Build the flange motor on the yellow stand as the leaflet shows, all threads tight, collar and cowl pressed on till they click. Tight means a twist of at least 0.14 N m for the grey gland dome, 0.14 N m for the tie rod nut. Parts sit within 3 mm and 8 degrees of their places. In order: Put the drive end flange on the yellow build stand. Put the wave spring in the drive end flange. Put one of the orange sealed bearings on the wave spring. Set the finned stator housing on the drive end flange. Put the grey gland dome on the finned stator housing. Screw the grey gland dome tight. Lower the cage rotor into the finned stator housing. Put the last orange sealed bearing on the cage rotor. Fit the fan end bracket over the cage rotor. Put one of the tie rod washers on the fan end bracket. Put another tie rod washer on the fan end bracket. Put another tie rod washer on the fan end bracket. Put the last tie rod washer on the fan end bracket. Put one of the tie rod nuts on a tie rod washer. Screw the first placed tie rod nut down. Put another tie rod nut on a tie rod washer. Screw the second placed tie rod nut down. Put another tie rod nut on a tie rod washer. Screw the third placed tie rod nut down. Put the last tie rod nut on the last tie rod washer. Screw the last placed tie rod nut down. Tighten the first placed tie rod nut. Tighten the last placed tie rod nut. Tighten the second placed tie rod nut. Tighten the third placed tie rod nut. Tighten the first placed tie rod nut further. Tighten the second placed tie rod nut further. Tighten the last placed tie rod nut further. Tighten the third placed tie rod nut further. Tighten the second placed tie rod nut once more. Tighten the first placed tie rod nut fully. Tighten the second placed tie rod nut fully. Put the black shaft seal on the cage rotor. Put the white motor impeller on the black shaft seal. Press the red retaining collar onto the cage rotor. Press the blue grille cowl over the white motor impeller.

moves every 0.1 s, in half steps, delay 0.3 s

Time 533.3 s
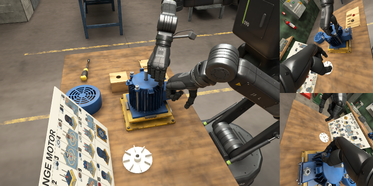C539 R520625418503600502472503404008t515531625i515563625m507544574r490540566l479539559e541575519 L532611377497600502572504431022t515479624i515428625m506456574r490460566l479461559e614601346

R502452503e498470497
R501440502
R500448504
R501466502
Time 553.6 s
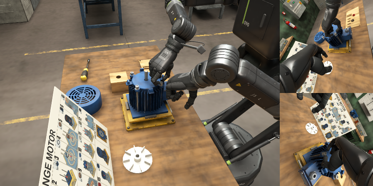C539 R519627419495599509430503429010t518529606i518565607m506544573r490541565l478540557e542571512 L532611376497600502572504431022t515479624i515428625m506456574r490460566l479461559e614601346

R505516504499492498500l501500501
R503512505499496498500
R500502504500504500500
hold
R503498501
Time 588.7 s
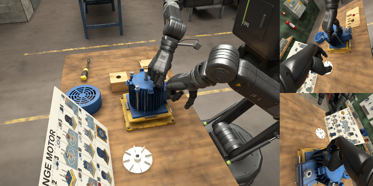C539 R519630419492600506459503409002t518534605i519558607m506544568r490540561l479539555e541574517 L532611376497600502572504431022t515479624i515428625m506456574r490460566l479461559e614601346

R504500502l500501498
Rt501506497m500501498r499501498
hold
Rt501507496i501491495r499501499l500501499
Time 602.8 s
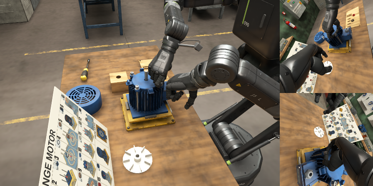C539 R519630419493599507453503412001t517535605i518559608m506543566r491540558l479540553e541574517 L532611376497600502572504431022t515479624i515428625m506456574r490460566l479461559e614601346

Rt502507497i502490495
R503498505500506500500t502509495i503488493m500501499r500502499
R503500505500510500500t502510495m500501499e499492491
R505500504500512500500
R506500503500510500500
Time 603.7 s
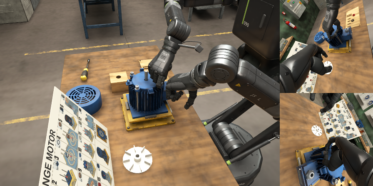C539 R518630419493599508445503416001t518535605i523558608m506545563r490543556l478541551e541573516 L532611376497600502572504431022t515479624i515428625m506456574r490460566l479461559e614601346

hold
R506500503500504500500t502512494i498486492
R506500503500510500500t502513493i498485491
R505500504500512500500t503513493
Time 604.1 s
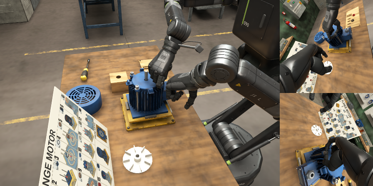C539 R519630419493599508445503417001t518535605i523558608m506545563r490543556l478541551e541573516 L532611376497600502572504431022t515479624i515428625m506456574r490460566l479461559e614601346

R501500506500512500500i503483489
R501500506500508500500
hold
hold
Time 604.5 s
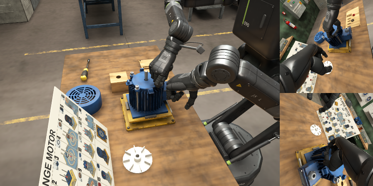C539 R519630419494600508440502420001t515536606i519559609m506545563r490543556l478541551e541573515 L532611376497600503572504431022t515479624i515428625m506456574r490460566l479461559e614601346

R500500507502504499500
R500500507502508499500
R500500507500510500500
R501500509500508500500
hold
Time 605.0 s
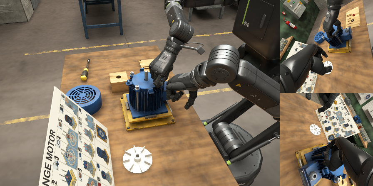C539 R519630419495600508438503422002t515535606i518559609m506545563r490543556l478541551e542573514 L532611376497600502572504431022t515479624i515428625m506456574r490460566l479461559e614601346

R500500507503504501500
hold
hold
R499498510500498500500t503511494i503487492
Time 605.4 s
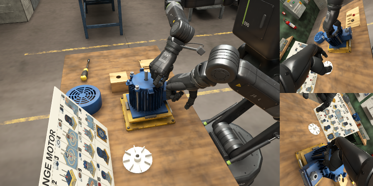C539 R519630419495600508435503424002t515535606i518559609m506545563r490543556l478541551e542573513 L532611376497600502572504431022t515479624i515428625m506456574r490460566l479461559e614601346

R499498510500494500500t501504499i501495498
R500498507500492500500t499499500i499500500
R501498506500492500500t498498500i497501500
R500496507500492500500t499497500i499502499
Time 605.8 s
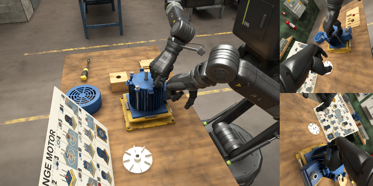C539 R519630419494599508435503424001t517536606i521559609m506545563r490543556l478541551e541573514 L532611376497600502572504431022t515479624i515428625m506456574r490460566l479461559e614601346

R500496504t500497500i499502499
R501492502500496500500t500495501i499505499m500499502r500499501l501500501
R502488499t501496500i499505499m500499505r500499504l501499504
Ri499503499m500500506l500499503
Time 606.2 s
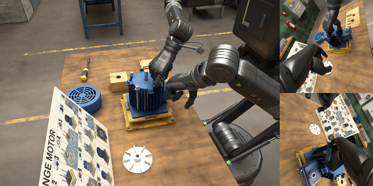C539 R519629420494599508439503420004t515534606i518561609m506545563r490543556l478541551e541573515 L532611376497600502572504431022t515479624i515428625m506456574r490460566l479461559e614601346

R501494502t502499500m500500506r500499507l500498505
Ri500499500m500500506l500499504
Rm500499505r500499505l501499504
R501494502
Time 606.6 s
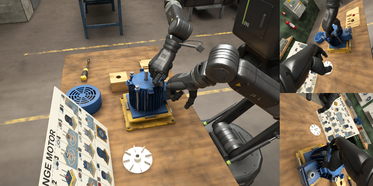C539 R519628419494599508441503419011t516529606i517566608m506544567r490542559l479540554e541573515 L532611376497600502572504431022t515479624i515428625m506456574r490460566l479461559e614601346

R501476502
R501456502m500500501
R496446500500498500500
R486450499500496500500
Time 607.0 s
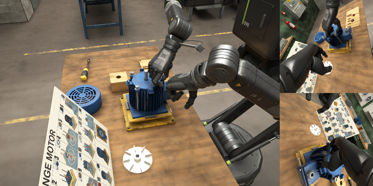C539 R519628419494599508441503419011t517529606i517566608m506543573r490540565l479539559e541573515 L532611376497600502572504431022t515479624i515428625m506456574r490460566l479461559e614601346

R465464495500490500500e501480490
R445482488500484500500
R426496483500478500500
R417504481500474500500
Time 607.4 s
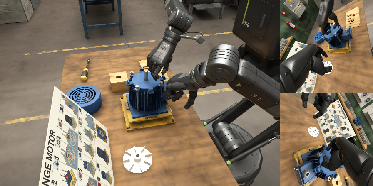C539 R516618419493599508443503418011t518529606i517566608m506543574r490540566l479539559e541567515 L532611376497600502572504431022t515479624i515428625m506456574r490460566l479461559e614601346

R424506484498476501500
R440510488498482501500
R465524495498490501500
R483538498
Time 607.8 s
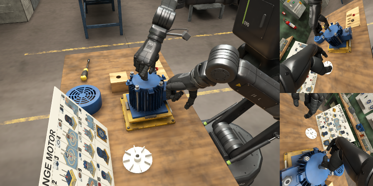C539 R501618415493599508456504410011t518529606i517566608m506543574r490540566l479539559e543570507 L532611376497600502572504431022t515479624i515428625m506456574r490460566l479461559e614601346

R495542503
R499536503
R502520503
hold
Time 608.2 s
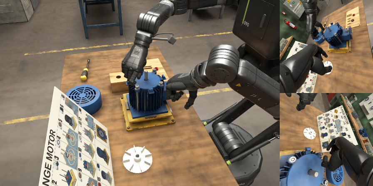C539 R494622413493600507462503407011t518529606i517566608m506543574r490540566l479539559e543573504 L532611376497600502572504431022t515479624i515428625m506456574r490460566l479461559e614601346

hold
hold
hold
hold
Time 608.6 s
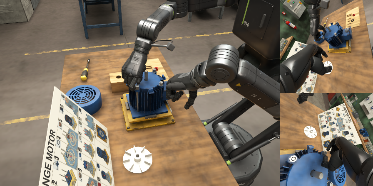C539 R494628413492599506462503408011t518529606i517566608m506543574r490540566l479539559e544576504 L532611376497600502572504431022t515479624i515428625m506456574r490460566l479461559e614601346

R501504502
R502512503500504500500e500500496
hold
R502502503500504500500
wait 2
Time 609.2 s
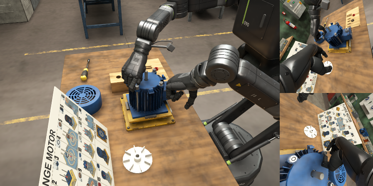C539 R494629413492599507461503408011t518529606i517566608m506543574r490540566l479539559e544577504 L532611376497600502572504431022t515479624i515428625m506456574r490460566l479461559e614601346

R504498502
hold
hold
hold
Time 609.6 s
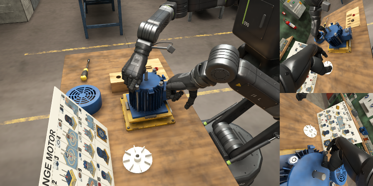C539 R494630413493599507459503409011t518529606i517566608m506543574r490540566l479539559e544576504 L532611376497600502572504431022t515479624i515428625m506456574r490460566l479461559e614601346

R502498503
R504498502
hold
hold
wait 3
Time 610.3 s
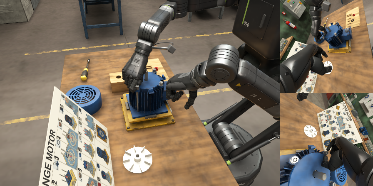C539 R494630413493599507459503409011t518529606i517566608m506543574r490540566l479539559e544576504 L532611376497600502572504431022t515479624i515428625m506456574r490460566l479461559e614601346

R502498503500502500500t500505500i501495500
hold
Ri501495500
hold
R503496501500502500500t500501500
Rt500498499i500498499
Rt500501499i500496498m500500498r500500498l500500499
R502498503t500501500i499500500m499500500r499500500l500500501
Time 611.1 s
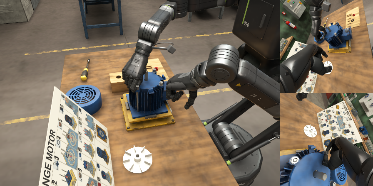C539 R494630413493599507459503409003t518534606i519560608m506543574r490540566l479539559e544576504 L532611376497600502572504431022t515479624i515428625m506456574r490460566l479461559e614601346

Rt500501500i500499500
Rt500503499i500497499m500500498r500501499l501501499
R502500503500502500500t501505498i501494497m500500497r500500497l501501497
R502500503500504500500t501507497i501492496m500500497
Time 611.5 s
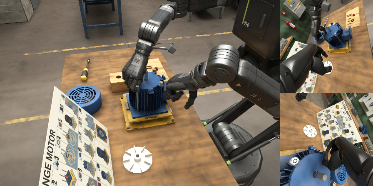C539 R494630413493599507458503409002t518534606i519559607m507543573r490540565l478539559e544576504 L532611376497600502572504431022t515479624i516428625m506456574r490460566l478461559e614601346

R502500503498508501500i501492496m500500497r500500497l501501498
R502500503500510500500m500500497r500500497l501501498
R503502505500510500500t500507498m500500497l501501498
R501504506m500500497r500500497l500500498
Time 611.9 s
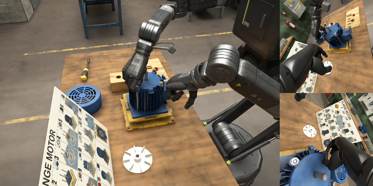C539 R494629413493600507455503411000t518535605i519557607m507544571r490540563l478540557e544576504 L532611376497600502572504431022t515479624i516427625m506456574r490460566l478461559e614601346

Ri501493497m500500497l500500498
R500504504t501507497m500500497r500501497l500500498
Rm500500497l500501498
Rt501508496i502491495l500501498
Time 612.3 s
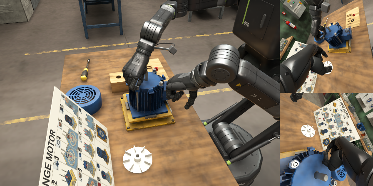C539 R494629413493600507452503413000t518536606i518557607m507544567r490540559l478541554e544576504 L532611376497600502572504431022t515479624i515428625m506456574r490460566l479461559e614601346

R500504504500506500500t501510495i502489494m500501498r500501499l500501498
R500506504500510500500
R500506504500512500500t501511495r500501499
R500506504500512500500r500501499
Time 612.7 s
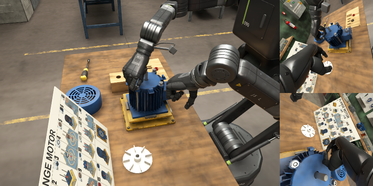C539 R494629413493600507451503413000t518536605i519558608m507544564r490541557l478542552e544576504 L532611376497600502572504431022t515479624i515428625m506456574r490460566l479461559e614601346

hold
hold
R499506505502502499500
hold
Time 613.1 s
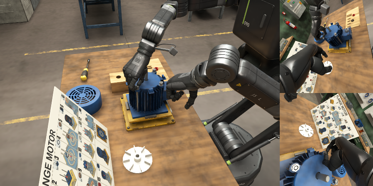C539 R494629413493600507445502417001t517535605i518558608m507545563r490542556l478542551e544575503 L532611376497600502572504431022t515479624i515428625m506456574r490460566l479461559e614601346

hold
R499506505500506500500t503514493i503487493r499501500
R499506505500510500500t503515492i503486492
R499506505501512502500
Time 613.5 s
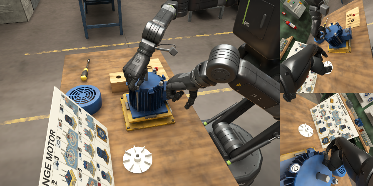C539 R494629413494600508444503417001t517535606i518558608m507545563r490542556l478542551e544575503 L532611376497600502572504431022t515479624i515428625m506456574r490460566l479461559e614601346

R499506505501512502500i503485491
R499506505500510500500
hold
hold
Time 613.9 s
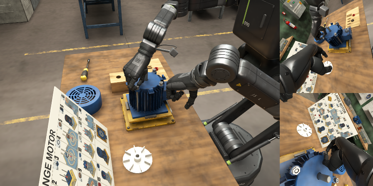C539 R494629413494599508439502421002t517535606i518558608m507545563r490543556l478542551e544575503 L532611376497600502572504431022t515479624i515428625m506456574r490460566l479461559e614601346

R500506504502504499500
R500506504502506499500
R500506504502508499500
R499506505500508500500
